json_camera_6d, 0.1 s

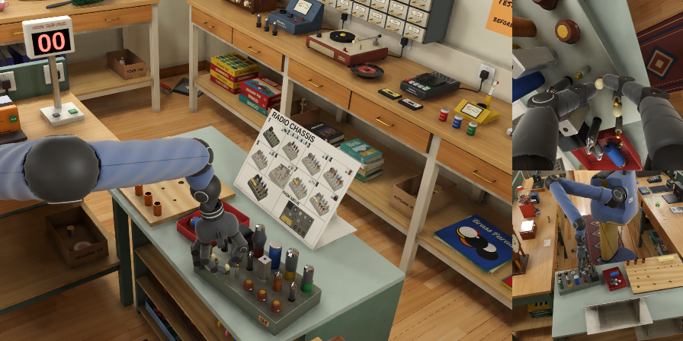R -79 249 1562, 17 79 59, -98 22 -2, 34, tips 0 -12 174, 15 16 177, -15 72 178. Base. Camera 1127, 6 -84 -53
{"arm": {"position": [-0.079, 0.249, 1.562], "rotation": [0.145, 0.575, -0.805, -0.975, 0.221, -0.018], "gripper": 0.034, "thumb": [0.000, -0.012, 0.174], "index": [0.015, 0.016, 0.177], "middle": [-0.015, 0.072, 0.178]}, "base": [0.000, 0.000, 0.000]}

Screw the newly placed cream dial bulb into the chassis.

{"arm": {"position": [-0.079, 0.250, 1.561], "rotation": [0.149, 0.574, -0.805, -0.975, 0.223, -0.021], "gripper": 0.034, "thumb": [0.000, -0.017, 0.173], "index": [0.015, 0.020, 0.177], "middle": [-0.015, 0.072, 0.178]}, "base": [0.000, 0.000, 0.000]}
